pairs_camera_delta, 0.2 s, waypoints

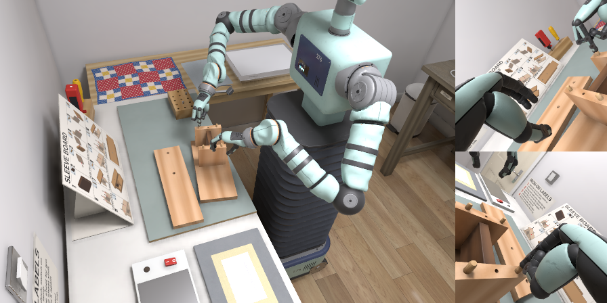R -107 -104 1331, -13 90 41, -46 31 -83, 0, tips 18 37 68, 15 39 104, 5 36 63. L -19 -6 1176, -38 55 75, 91 37 19, 36, tips 13 -15 105, 18 -64 106, 4 -64 105. Base. Camera 1867, 5 -71 -70

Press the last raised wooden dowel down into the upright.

R: position x=-2 y=+10 z=+11 rotation rx=+0.6 ry=+0.3 rz=-0.1 thumb thumb_x=+0 thumb_y=+0 thumb_z=+0 index index_x=+0 index_y=+1 index_z=+1 middle middle_x=+0 middle_y=+0 middle_z=+0 | L: position x=-1 y=+0 z=+0 rotation rx=+0.0 ry=+0.1 rz=-0.1 grip=+1 thumb thumb_x=+0 thumb_y=+1 thumb_z=+0 index index_x=+0 index_y=+0 index_z=+0 middle middle_x=+0 middle_y=-1 middle_z=+0 | base forward=+0 left=+0 turn_left=+0.0
